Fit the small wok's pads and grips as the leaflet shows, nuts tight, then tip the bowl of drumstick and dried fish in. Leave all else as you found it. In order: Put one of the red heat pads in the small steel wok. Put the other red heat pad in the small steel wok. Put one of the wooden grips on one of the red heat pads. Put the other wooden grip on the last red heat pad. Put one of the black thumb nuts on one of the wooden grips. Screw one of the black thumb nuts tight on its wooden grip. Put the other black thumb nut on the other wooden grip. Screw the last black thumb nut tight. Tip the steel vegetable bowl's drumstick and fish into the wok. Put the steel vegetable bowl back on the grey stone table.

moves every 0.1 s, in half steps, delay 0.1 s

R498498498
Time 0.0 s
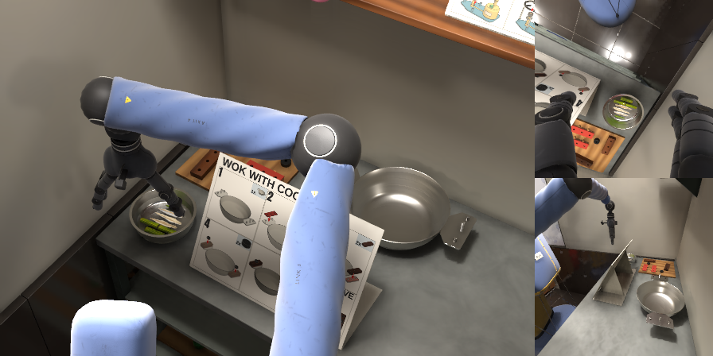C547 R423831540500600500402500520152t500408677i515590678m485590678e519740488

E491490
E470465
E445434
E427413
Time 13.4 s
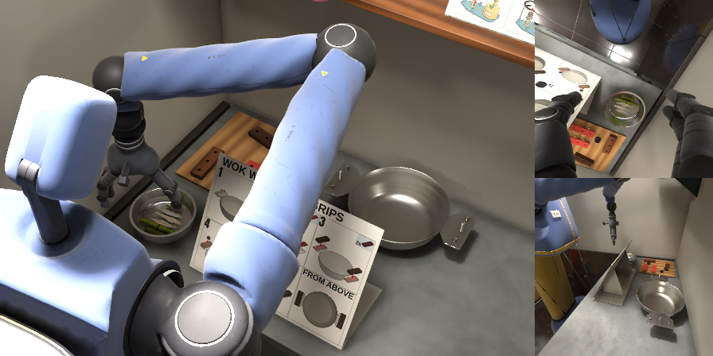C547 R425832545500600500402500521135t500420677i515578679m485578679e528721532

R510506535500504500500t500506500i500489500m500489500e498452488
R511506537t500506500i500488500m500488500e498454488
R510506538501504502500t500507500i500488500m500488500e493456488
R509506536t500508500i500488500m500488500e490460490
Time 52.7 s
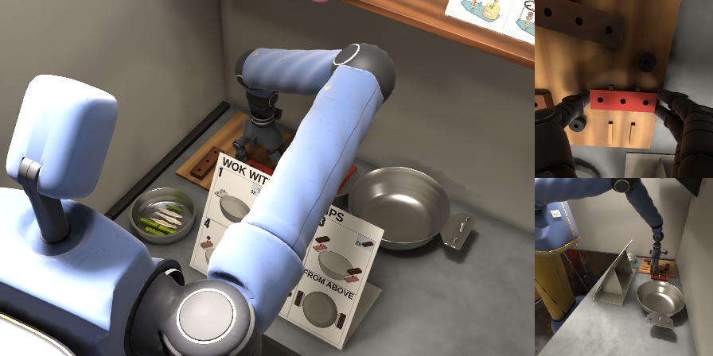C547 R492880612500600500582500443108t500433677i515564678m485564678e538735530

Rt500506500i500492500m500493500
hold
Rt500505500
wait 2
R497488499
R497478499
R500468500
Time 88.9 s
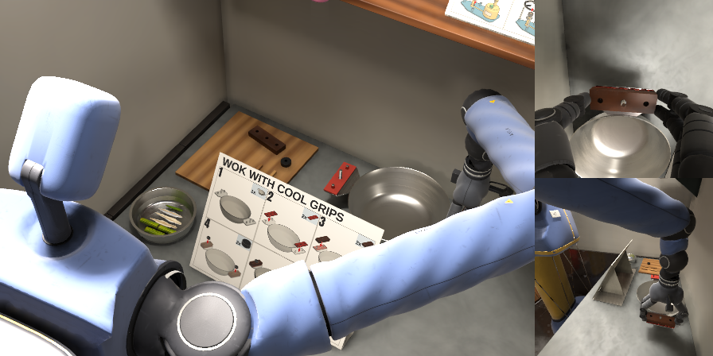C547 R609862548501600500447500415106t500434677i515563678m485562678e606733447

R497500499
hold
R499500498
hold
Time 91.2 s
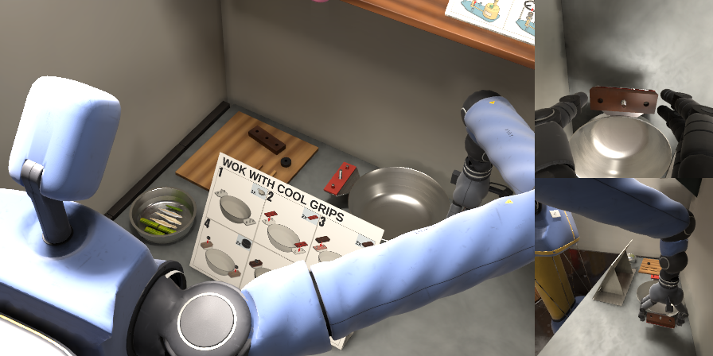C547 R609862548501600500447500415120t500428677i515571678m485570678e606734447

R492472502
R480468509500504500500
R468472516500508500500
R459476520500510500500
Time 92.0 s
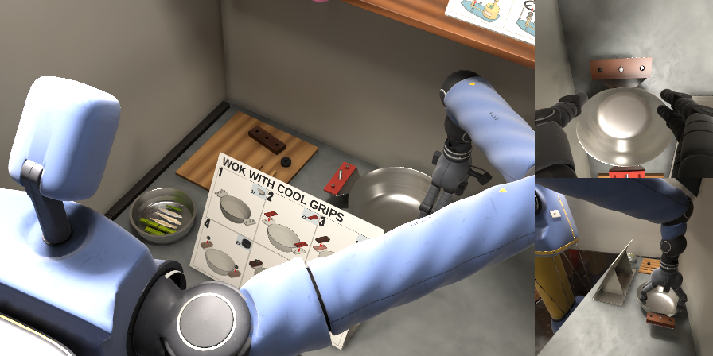C547 R596855556500600500437500423120t500428677i515571678m485570678e604731453

R445494528500518500500
R442496527500516500500
R442498527500516500500
R443496529500516500500
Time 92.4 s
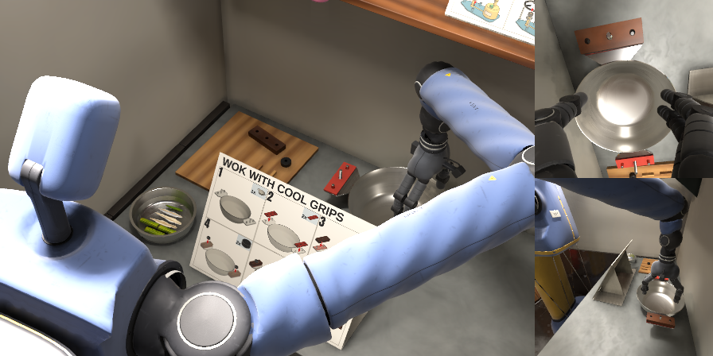C547 R584854562500600500427500431120t500428677i515571678m485570678e601731460

R444492531500516500500e481500540
R446494530500518500500
R446496530500518500500
R448498533500520500500
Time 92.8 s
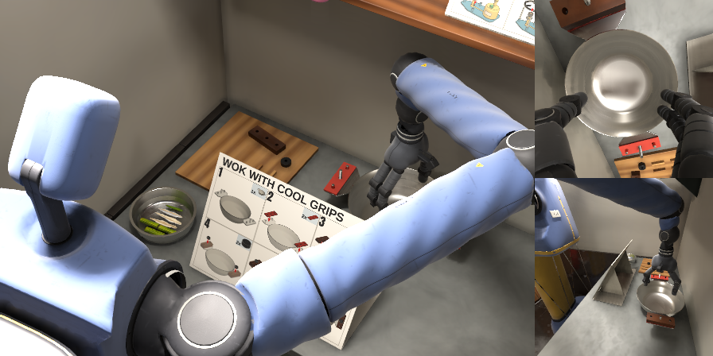C547 R571854570501600499418500443120t500428677i515571678m485570678e596732471

R447496536501524502500
R448498533501524502500e474500544
R448496533502524499500e467480548
R449494535502524499500e467488548
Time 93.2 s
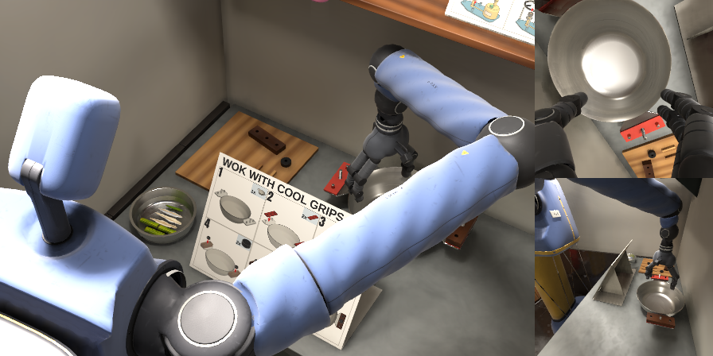C547 R560854578500600500409500459120t500428677i515571678m485570678e590731481

R448496533500524500500e471504543
R448498533500524500500
R449498535500524500500
R450496534500524500500
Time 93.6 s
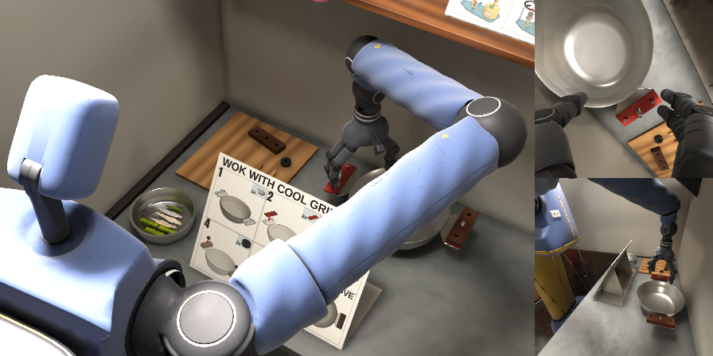C547 R550854585500600499403500475120t500428677i515571678m485570678e586731488

R448496533502524499500e471512539
R447498532502524499500e463490541
R447500532500524500500e458486544
R447496532500524500500e461500542
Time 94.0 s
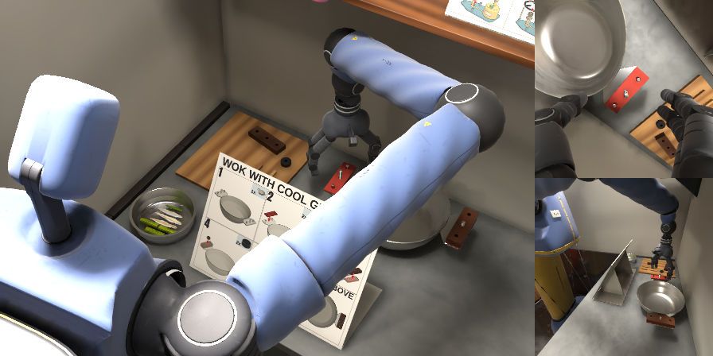C547 R539854593500600500400500494120t500428677i515571678m485570678e579731497

R449496532500524500500e467510536
R452496533502524499500
R450498534502524499500
R450502534500522500500
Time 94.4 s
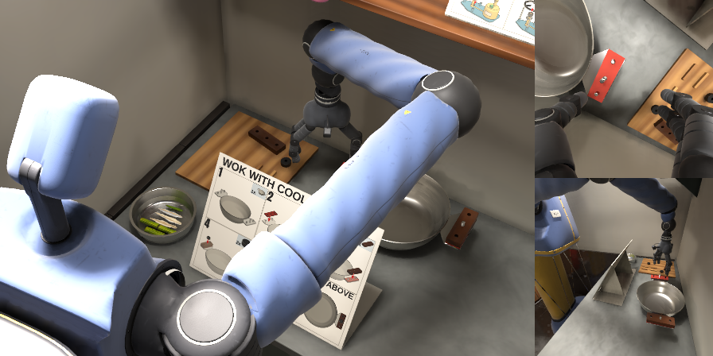C547 R529854601501600500401501513120t500428677i515571678m485570678e571731506

R453506535500522500500
R452510538503522501500
R456514540502522499500
R461516542500520500500
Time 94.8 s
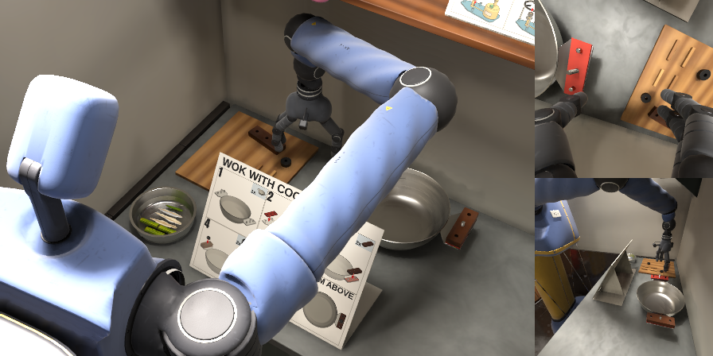C547 R519856609500600500405500530120t500428677i515571678m485570678e563736514

R462516544500520500500e451522539
R464518543502520499500e448516538
R463518545502520499500e440506540
R463518545502520499500e439510538
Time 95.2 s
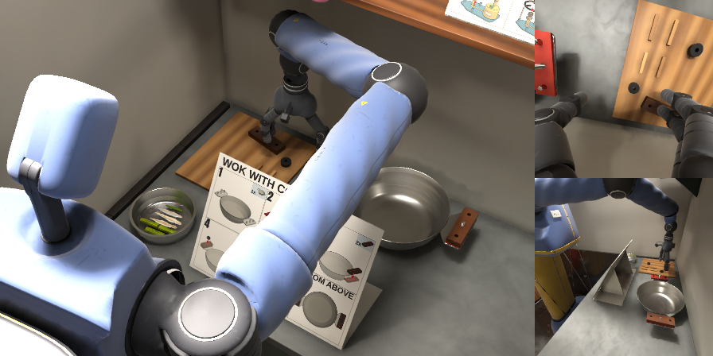C547 R511861619500600499410500545120t500428677i515571678m485570678e552740522

R464516547502520499500
R465518544502520499500
R467516543502520499500
R466520542502520499500
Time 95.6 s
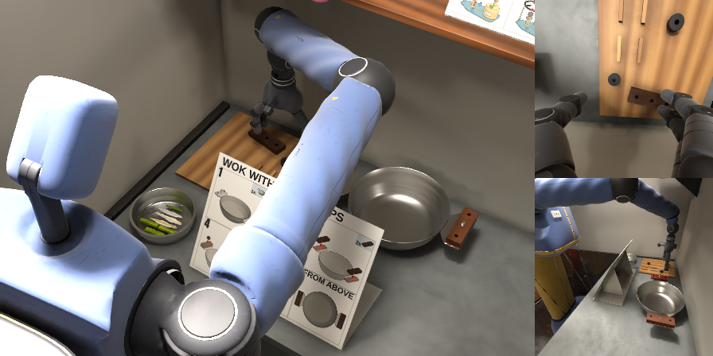C547 R504865630500600499419500558120t500428677i515571678m485570678e539743531

R464520543502520499500
R464520543502518499500
R465524540502516499500
R475524530502510499500
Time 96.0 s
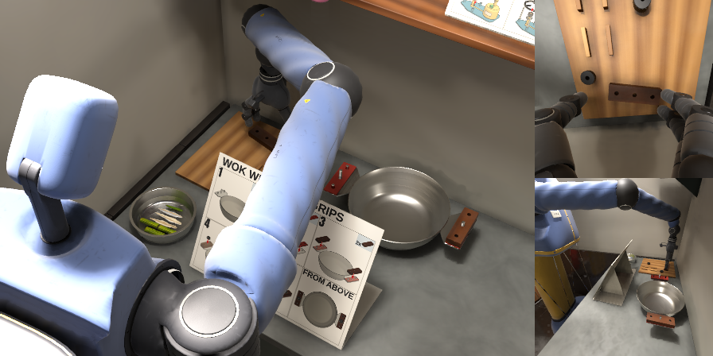C547 R496871641500600499429500570120t500428677i515571678m485570678e521753539

R485520518
R492510507
hold
hold
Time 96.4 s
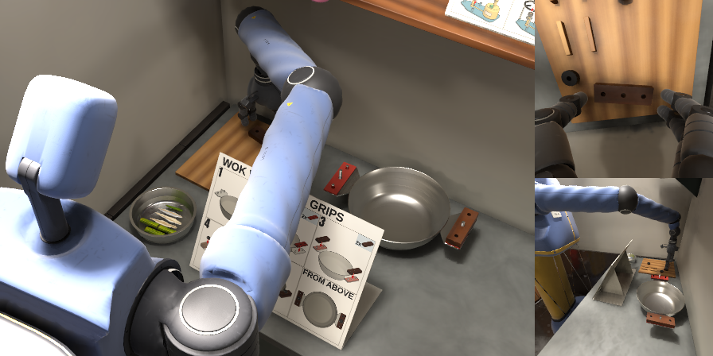C547 R494874643500600500430500572121t500428677i515571678m485570678e516756540

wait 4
R499498498
hold
R498498496
R498498496
